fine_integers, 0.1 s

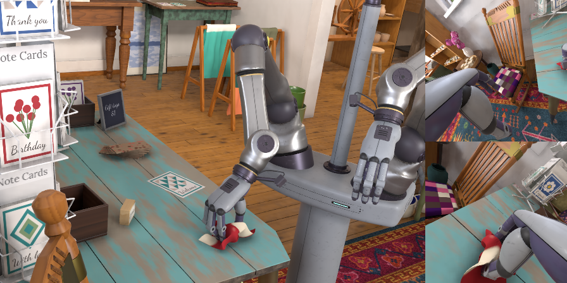R 568 -85 18, 1 0 -100, 96 -28 1, 35, tips 17 2 137, 23 55 138, 5 53 138, -12 53 134. L 455 197 218, -7 -1 -100, -98 -17 7, 85, tips 17 -1 137, 27 -102 138, 6 -103 138, -16 -103 134. Camera 1635 441 748, -81 -45 -38, -52 85 11
56804,-8501,1800,25072,18837,94,3532,1686,245,13651,2272,5511,13793,550,5342,13814,-1191,5273,13407,45464,19689,21850,23635,-19931,-693,8525,1679,-57,13695,2715,-10195,13805,550,-10268,13821,-1647,-10314,13393

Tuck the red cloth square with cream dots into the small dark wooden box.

56721,-8459,1704,25054,18807,111,2080,1687,1718,13702,2274,5030,13646,550,5159,13664,-1153,5362,13409,45470,19690,21847,23634,-19931,-695,8559,1684,-66,13698,2724,-10234,13820,550,-10259,13833,-1610,-10320,13388
